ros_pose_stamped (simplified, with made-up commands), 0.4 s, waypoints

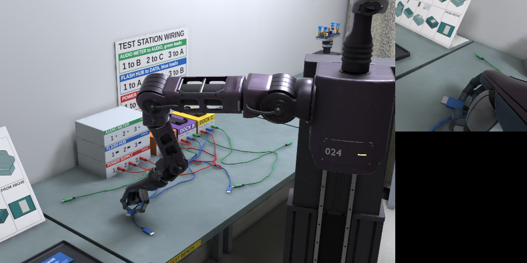R 11 -577 875, 44 -10 -89, -21 -98 0, 5, tips 15 26 90, 16 50 92, 5 37 53, -8 34 48, -18 33 44. Base. Camera 1209 -80 1642, -90 -23 -37, -25 97 1
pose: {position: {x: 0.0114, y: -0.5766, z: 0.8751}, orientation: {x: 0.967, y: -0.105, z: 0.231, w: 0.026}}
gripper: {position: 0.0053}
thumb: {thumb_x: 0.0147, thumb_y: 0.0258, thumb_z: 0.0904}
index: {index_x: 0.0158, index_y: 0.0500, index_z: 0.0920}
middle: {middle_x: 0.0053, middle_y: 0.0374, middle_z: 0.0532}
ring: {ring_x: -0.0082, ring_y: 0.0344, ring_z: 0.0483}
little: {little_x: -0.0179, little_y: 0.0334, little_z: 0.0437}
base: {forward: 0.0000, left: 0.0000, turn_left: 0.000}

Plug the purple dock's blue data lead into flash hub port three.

pose: {position: {x: 0.0116, y: -0.5760, z: 0.9112}, orientation: {x: 0.966, y: -0.108, z: 0.233, w: 0.025}}
gripper: {position: 0.0000}
thumb: {thumb_x: 0.0155, thumb_y: 0.0347, thumb_z: 0.0864}
index: {index_x: 0.0170, index_y: 0.0412, index_z: 0.0878}
middle: {middle_x: 0.0053, middle_y: 0.0370, middle_z: 0.0534}
ring: {ring_x: -0.0082, ring_y: 0.0346, ring_z: 0.0480}
little: {little_x: -0.0176, little_y: 0.0339, little_z: 0.0437}
base: {forward: -0.0002, left: 0.0000, turn_left: 0.000}
